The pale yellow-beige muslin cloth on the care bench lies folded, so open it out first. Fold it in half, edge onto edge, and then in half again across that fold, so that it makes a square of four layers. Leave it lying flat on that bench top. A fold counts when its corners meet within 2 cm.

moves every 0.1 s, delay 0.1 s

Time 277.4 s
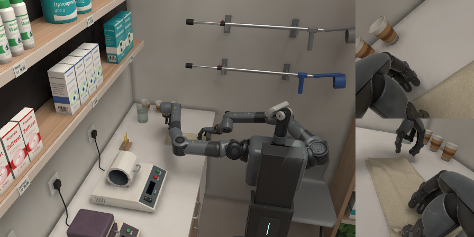C532 R539821695463593491446486583029t517524624i526569625m506570625r487540567e656762665 L487816728498599490484490402043t517483624i526423625m506423625r487460567e502776622

L499506490
L498506490
L498506491
L498507492
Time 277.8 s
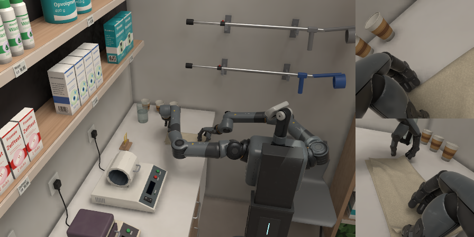C532 R539821695463593491446486583029t517524624i526569625m506570625r487540567e656762665 L487819724498599490484490402043t517483624i526423625m506423625r487460567e502779619

L499508493
L499507494
L500504497
hold
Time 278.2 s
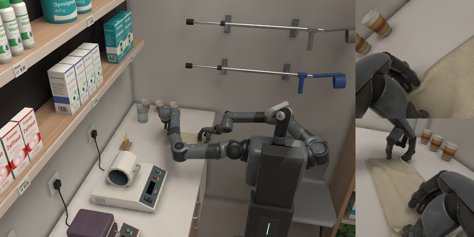C532 R539821695463593491446486583029t517524624i526569625m506570625r487540567e656762665 L486822721498599490484490402043t517483624i526423625m506423625r487460567e502781616

hold
hold
hold
Re501510502
Re505515502 Li500499500
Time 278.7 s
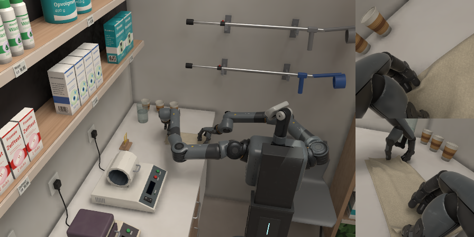C532 R539821695463593491446486583029t517524624i526569625m506570625r487540567e656762665 L486822721498599490484490402043t517483624i526423625m506423624r487460567e502782616

R500502500499499499500 L500501500e500498499
R500505499499499497500 Lm500499500
R499507499498499497500 L500502499
R499509500
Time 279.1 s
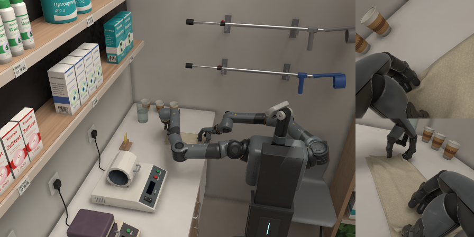C532 R539822694466593489444489582029t517524624i526569625m506570625r487540567e656766665 L486823721498599490484490402043t517483624i526423624m506423624r487460567e502781616

R500506501 L500502500
hold
R500503501
Lm500500501
Li500500501
